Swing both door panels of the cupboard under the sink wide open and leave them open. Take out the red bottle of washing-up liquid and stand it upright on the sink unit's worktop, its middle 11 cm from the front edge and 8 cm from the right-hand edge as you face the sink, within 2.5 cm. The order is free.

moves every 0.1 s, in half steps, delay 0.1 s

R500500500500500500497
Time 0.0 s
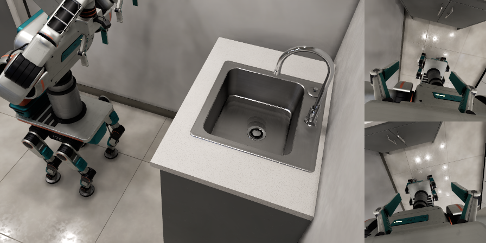C548 R419714533500600500463500407144e379679465 L443714611500600500463500407144e461684685

R504506501499498498500 L506500492498494507500
R511516501499496496489 L515502479494484516494
R521534500500494494500 L529506457488470530500
R531550500500490492492 L545508438481456545496
R539562498499488488500 L560512425481444557500
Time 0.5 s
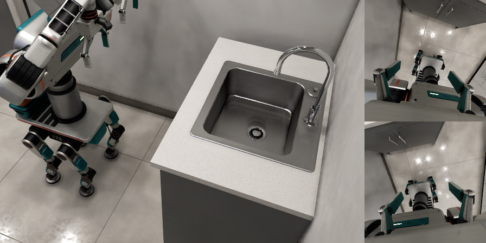C548 R422718533503600500466501406125e381681464 L447715605487599493477490403134e466690683

R541566499499488488493 L570514424480440564496
R542568501500488485500 L573518428481440567500
R540568503500488485492 L575522427484440569495
R540568503500488485500 L575528427484442571500
R540568503498488486492 L576534429487444572494
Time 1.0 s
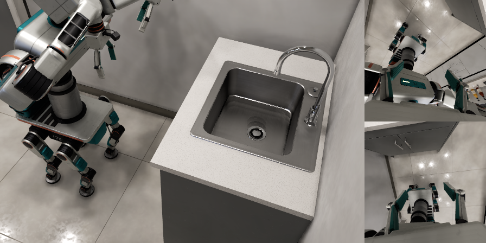C548 R430732534512599500475503403110e386689461 L461718590451582469526479406125e477710680

R542568501499488488500 L577540433487448574500
R542568501499488488491 L576540435486450577494
R542568503501488487500 L574540438486452578500
R542566503500488485492 L571540441485452579493
R540566503499488488500 L567540444483456580500
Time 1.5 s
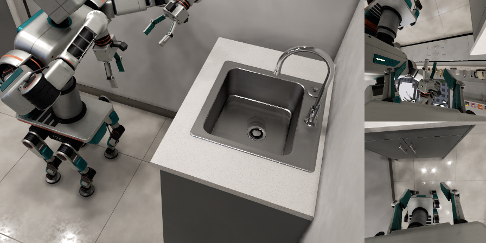C548 R439746534521598501483504401084e390697459 L477726577432545442564497423105e481734679

R540564501499488488492 L564538447481456580492
R539566499499490488500 L559534452477458581500
R541568499499490488491 L557530457475460582491e472626524
R541570499499490488500 L550524463473462582500
R540570501499490490492 L546520471473462582491
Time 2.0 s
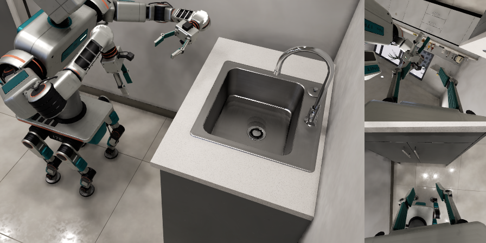C548 R447759534529596501491504400067e394706457 L489733567440497420577528442088e477760682

R540570501499490490500 L539516477475462582500
R538568504499490490493 L533514485475462582491
R540566501499490490500 L525512491477464583500
R539566499500492492494 L520516497480464584491
R541566499500492492500 L515520502487466587500
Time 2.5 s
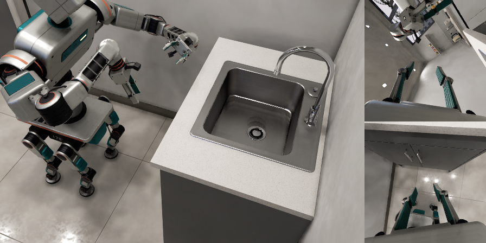C548 R455773535534594503498504400046e397714456 L496736563477458412564561454061e465784688

R539568499500492492500 L510528508491468588491
R538568502500492492500e515552500 L506538513495472588500
R537566506500494492500 L503550518497474588494
R539564508500494492500 L502564522502476589500
R541566507500494492500 L501576527504478590500
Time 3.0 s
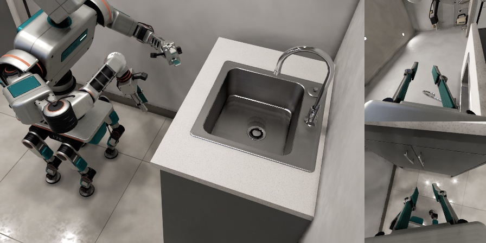C548 R463787535539592505503504400046e400724457 L498744566523455414525588461046e447800694

R543566505500494492500 L502590529506480590500
R541566499500494494500 L502600531508480589500
R541564497500494494500 L505612534508478589500
R538564496498492494500 L505618540510478589500e427546491
R537568498498492492500 L508628543510476589500e433544483
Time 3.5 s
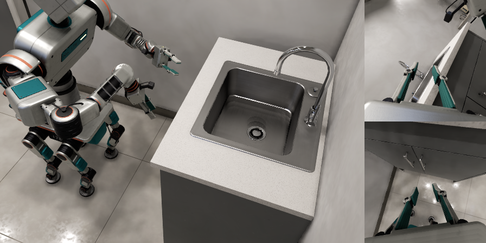C548 R472800535543590506508503400046e403732458 L498765573555485418472589464046e431810696

R538568502500492492500 L510634543510474589500e441540475
R540568503500494492500 L513642540508470587500e450540462
R540568503500494492500 L515646539508468587500e459538451
R542566501500494492500 L514650536508466587500
R542566501500492492500 L517650533507464585500
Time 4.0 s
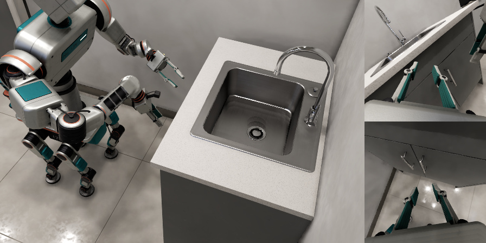C548 R480814536547588508513502401046e405742460 L501793581567527431432560458046e420818689

R542566501500492492500 L515648525509462585500
R544566500499490490500 L514646519509460585500
R542568501499490490500 L514640498511460584500
R540566501499490490500 L513630472513460584500
R532558502500492492500 L512606455512466573500
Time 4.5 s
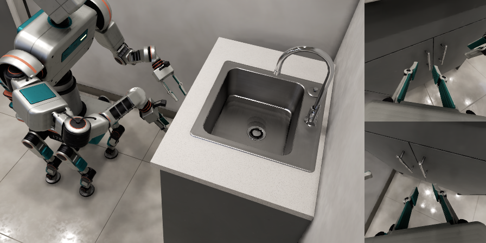C548 R489827536551585511520501402046e407752463 L504822583555567450423517439046e421823669

R525546499500494494500 L510578454512474557500
R516530500501496496500 L505548467508484537500
L503524482
hold
R500502500
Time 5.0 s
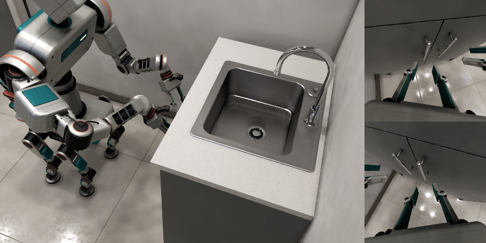C548 R492834536553584513523500403046e407756464 L506833577540582459428500430046e426822653

hold
L500500500
R502502501 L501502498
R509510504 L507510494
R521520507 L515522487
R538534510 L528538476
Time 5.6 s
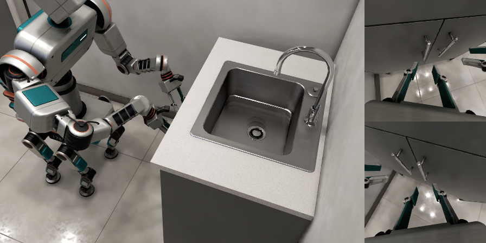C548 R493835537553584513523500403046e407757465 L507834576540582459428500430046e427822653

R553544512 L540552466
R560550513 L544558457500500500500
R560554514 L545562454
R560552514 L544558457
R556552514 L539554462
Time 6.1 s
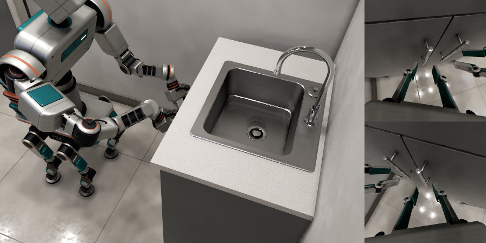C548 R505845539553584513523500403046e413763475 L515846568539583460428500430046e432819649

R544540511e522516548 L532542473
R527528509e517504533 L522530481
R514514505 L511514489
hold
hold
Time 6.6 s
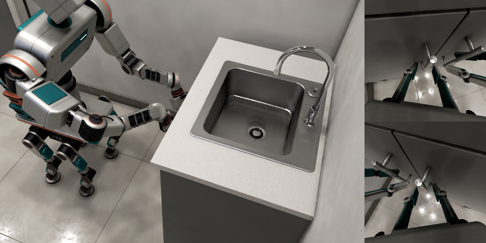C548 R511851541553584513522500403046e416765482 L520852564539583460428500430046e434818647

R502498499500500500460 L500500500500500500460
R500498500500500500460 L500500500500500500460
R500500500500500500460 L500502500500500500460
R500502500500500500467 L500502500500500500460
L500500500500500500477
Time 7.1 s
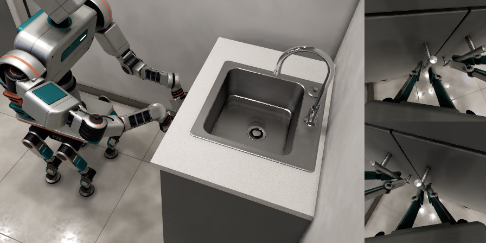C548 R511851541553584513522500403011e416765482 L520852564539582459428500430011e434818647

hold
R496500501 L497500503
R481500505500496500500 L484500509
R459500509500490500500 L466500520
R425498515500480500500 L440500537500502500500
R395498519500474500500 L416500556
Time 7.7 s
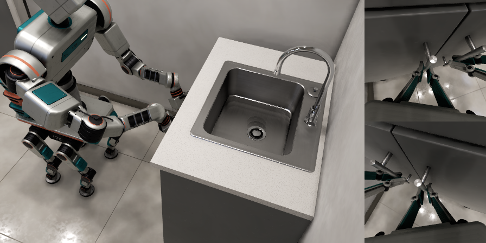C548 R507851542553583514526500403011e414765478 L517852565540582459428500431012e431820650

R374498516500470500500 L402498573501504502500
R368498512501468502500 L398498582
R369498501499466502500 L404496589502504501500
R372500494499466502500 L410496594502504499500
R376502487499468502500 L416496594502504499500
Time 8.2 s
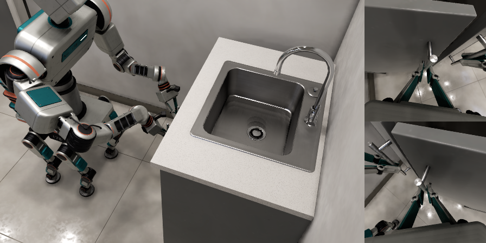C548 R482851544549583526547500412012e404762463 L497852580538582457426500433012e415825666

R387504483498472501500 L427498589e428500584
R411502485498478501500 L445498571e442496566
R437502489499486502500 L462498552500500500500e458496545
R465502493 Le478496525
R485502498501498502530 L491498513500500500530
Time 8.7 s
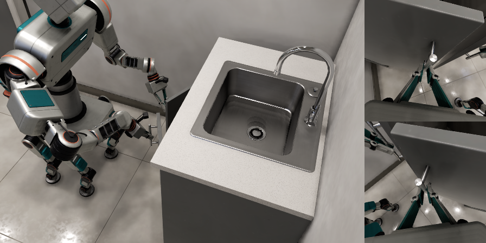C548 R463851542544583534562500421012e395760454 L485852595537582457424500435012e404825680

hold
hold
L499500502
hold
hold
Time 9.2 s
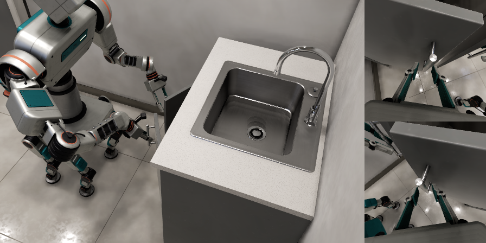C548 R462851542543584534562500422042e395760454 L484852596537582457424500435042e403825680

R499494498 L498496501
R493478496 L495478505
R485456490 L491452511
R477422484 L484418523
R471396479500502500495 L479392531501498502494
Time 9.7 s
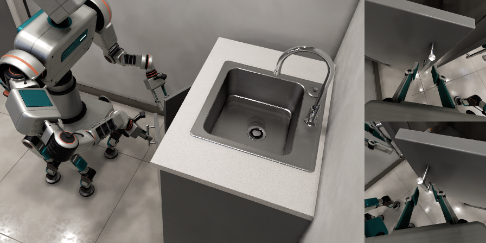C548 R460845540543583534562500422042e393756451 L483845597537582457424500435042e404825681

R472380483499506502500 L488380530501494502500
R479374493499512502481 L505378526502490501482e562496470
R495374505497518505500 L529376521502484501500
R514378513496526507484 L548376516502480501487
R533388516496530509500 L563386510502476501500
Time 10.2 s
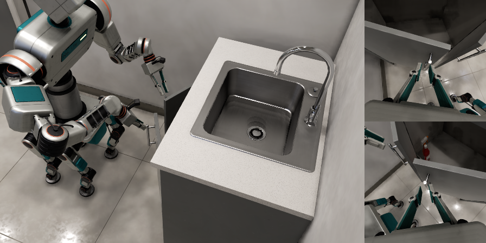C548 R457820539545584529555500416011e391740448 L484821602540583460429500429012e417823676

R553402512496534509500 L574404496501472502497e638452468
R576428504496536509500 L583430477501472502500e636440481
R595454497496536509497 L595454459501470502500e618442469
R614482491496536509500 L606478442502470501500e591454438
R625498486496536509495 L613494429502468499493
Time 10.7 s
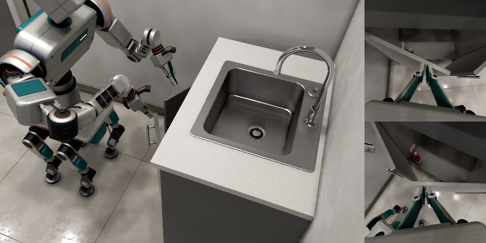C548 R472806540544588516532501405004e403730458 L501807598546584470445500416007e442813669

R630506483496536509500 L615504420500470500500
R625506480498534507500 L607508423499472498500
R603506484497528505500 L586508437499476498500
R575506487499520502500 L560506454499482498500
R542504493 L534502474
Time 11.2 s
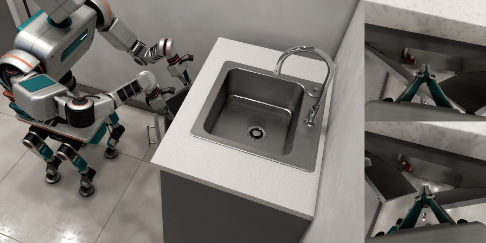C548 R495808537541591505511500401000e414731471 L521808584550584480462500408000e452806652

R520502497 L515502487
R506500498499502498500
R502500499
hold
L500500500
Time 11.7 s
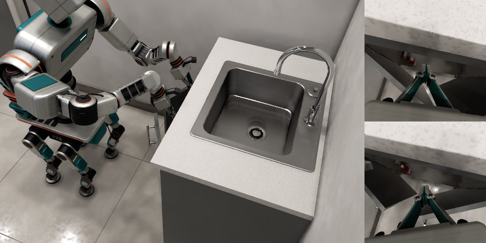C548 R498808536541591504509500400000e415731473 L523809582551584480463500407000e453805651

R497516497500504500500 L499514502500498500500
R496538493501510502500 L497536505501496502500
R489570489500520506500e506542507 L493566512502492506500
R479596483500528508500 L489592520503490510500
R455596481501532510500 L475588538504488513500
R427572477501532510500 L457568562504488515500
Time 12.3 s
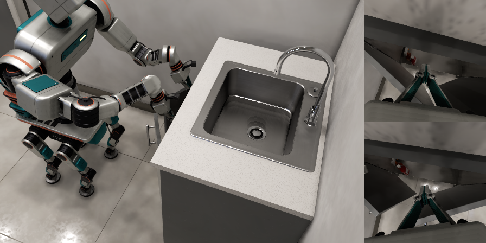C548 R496819534538592499498500400000e416739474 L522819585548586483468500405000e448809654

R401540471500530508500 L441538585506488513500
R380516463500526506500 L428518601505490509500e442538553
R373506454500526506500 L429508609504490507500e441536564
R367504446502526506500 L435506618504490505500
R374498442501526502500 L446500621501488502500
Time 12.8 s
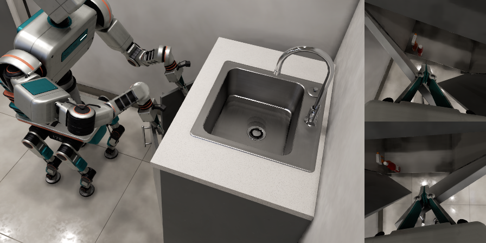C548 R475827527533594493478500403000e408739463 L509826602543589489475500403000e437816666

R378496434501528502500 L454500625501488502500
R384498426499532502500 L460500632501486502500
R389502415499534502500 L469502635502486501500
R402504407501536502500 L479504633502486501500
R415504401501536502500 L489506625502486501500
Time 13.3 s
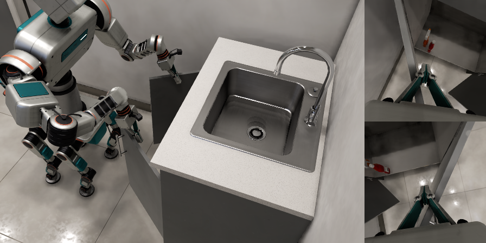C548 R451826513531594486458501409000e393737449 L501826628544590492483499401000e425818684

R430502403500536500500 L499504615502486501500e456488572
R441500406498532501500 L506504604502486499500e463488560
R451498414498530501500 L509502593500488500500e470488548
R459498420499526502500 L513500584500490500500e476488542
R470500428499524502500 L516498572500492500500e484488533
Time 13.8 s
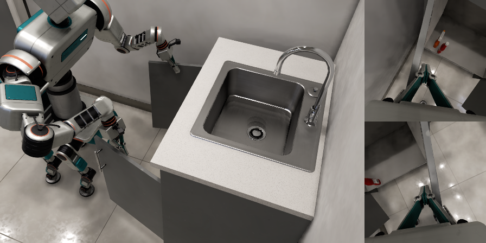C548 R437826493527594480438501422000e376736439 L500827650544590496492499400000e417816697

R475502432501522502500 L518498564502492499500e490488525
R481502445500518500500 L514500550e493492519
R486502458500514500500 L511500539502494499514
R491486475 L508508514501496496507
R495464491 L509520487501496489514
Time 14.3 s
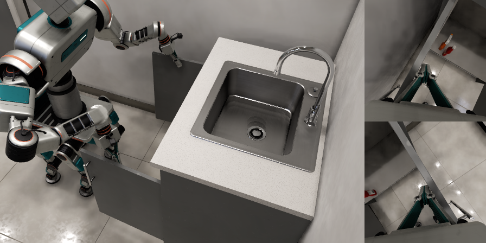C548 R433827482523594477428501430000e367736436 L503827661544590498497500400000e415814701

R495432495 L514540455500496479500
R495406491501500502500 L521556428501494466510
R492394471501500504500 L526568408500494456500
R489398447504500505500 L523574394501494452509
R484410421506500507500 L521576390501496450500
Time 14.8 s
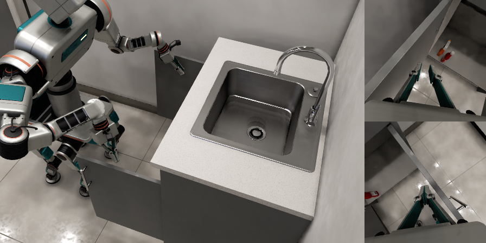C548 R432811478523595477428500431000e359728434 L507837650559581501501501400028e405820694

R483424401508500508500 L520580393499498451509
R483428386508500508500 L524586398499502451500e467510480
R481430379509500510500 L528590399497508451508
R480430375508500508500 L533592402495512452500
R477434373508500508500 L533596402495518454507
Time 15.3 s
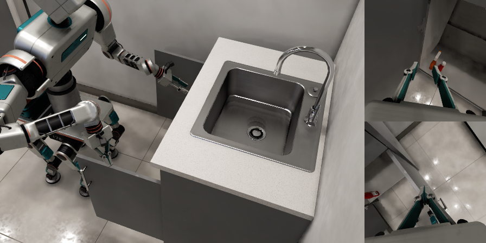C548 R429795457518597482428501431000e340726432 L513853630582557503503500400050e399823687

R480444389507500509500 L535602407494522456500e517512462
R484456413504502507500 L536606413495528460507e535508463
R489472445 L536608420496530462500e563502466
R494486472501500502500 L535606426496532464500e581498455
L532592435495528468503
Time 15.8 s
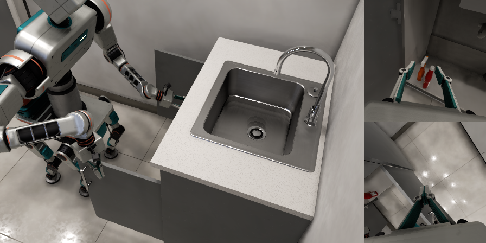C548 R425785438513598487427501431000e333726432 L521874613595530489488499401064e407825678

L525572449496524476500
L517548464498518484500
hold
hold
hold
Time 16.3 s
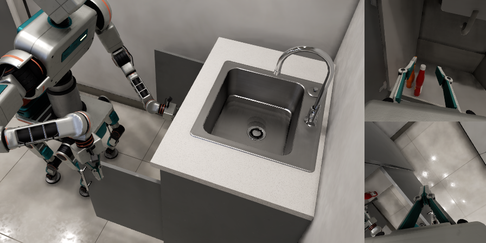C548 R425785438513598487428501431000e333726432 L525886605596515476475500403067e417824670

hold
hold
R500502500 L500502500
R504512501501500502500e510514497 L501512502501500502500e500508500
R504528501501500504500e513536494 L497530503e496522501
R504550501e516564489 L493552504501500504500e495542505
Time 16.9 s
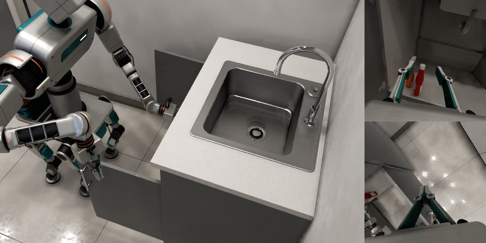C548 R426787438512598487428500431000e335728432 L525887605596516475475500403067e418825670

R502566499501500504500e513584486 L489570505501500504500e493558506
R500576500e510594485 L489578505501500504500e497564503
R499574498501502502500e509592487 L491576505e501564502
R499566498e507584488 L494566502e501562504
R499560498e507578488 L496560501e500562506
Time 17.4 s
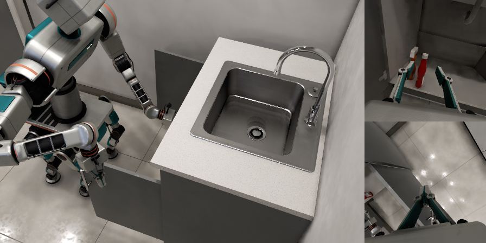C548 R426801438510599488427499431000e337745429 L523903606595519475475500403067e417837671

R500556500e506576490 L498556501e498562509
R500554500e506576490 L500554500e498562509
R498552501e506574490 L502550499e500562508
R500550500e504572493 L502550499e500560506
R500548500e504568493 L504546499e502558506
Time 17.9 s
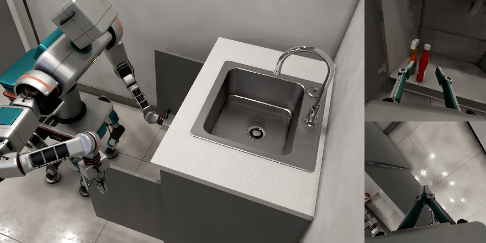C548 R426813438510599488427499431000e338760427 L522914606595519475475500403067e417850672

R500546500e502564493 L506542498499500498500e502556506
R500544500499500498500e501562496 L510538497e505556503
R500540500e499558496 L511536495499500496500e504554501
R500532500499500496500e499554496 L513528494499500496500e504552501
R502520499e499544498 L515516494498500494500e503544503
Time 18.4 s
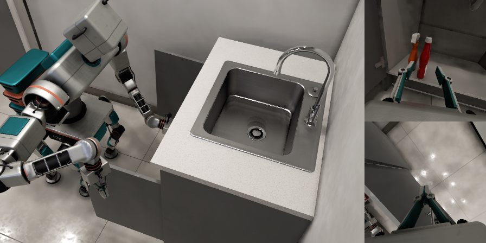C548 R426821438511599487427500431000e338773426 L524923605595518475475500403067e417861673

R502506499499500496500e499528498 L513502494
L509496495
hold
L500500500
hold
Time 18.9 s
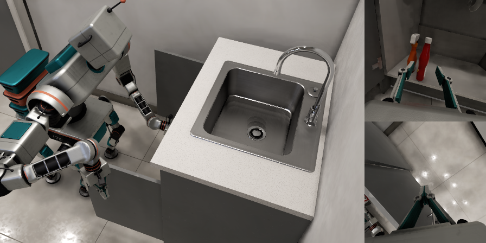C548 R426822438513598487427501431000e338776426 L526922604596516475475500403067e417865673

hold
L516506498
L537510492500502500500
L569514485
L588522480500504500500
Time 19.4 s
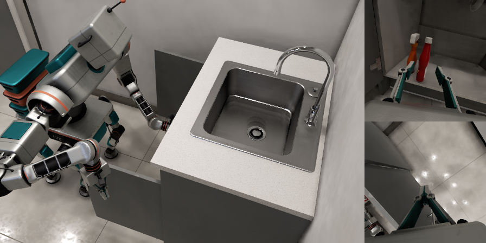C548 R426822438513598487427501431000e338776426 L531923603596515475474500403067e422865671

L603524474500504500500
L605524473501506502500
L594518472
L578514476
L565510480
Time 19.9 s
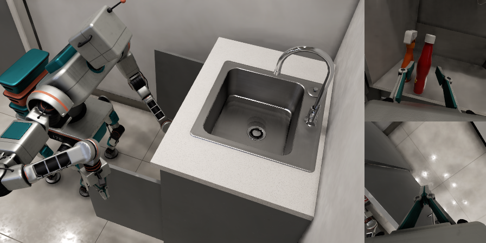C548 R426822438513598487427500431000e338776426 L551927598595515472471500404067e440863660

L556510486
L545508490e544482457
L531508493
hold
L508504500
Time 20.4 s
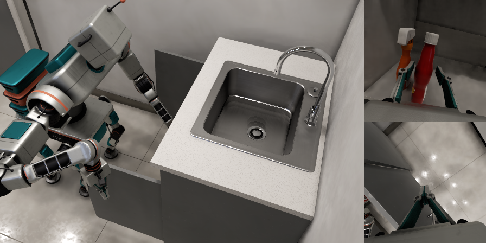C548 R426822438513598487427500431000e338776426 L559929596595515472471500404067e449860652

hold
L501500498500500500460
L500500500500500500460
L500500500500500500460
L500500500500500500460
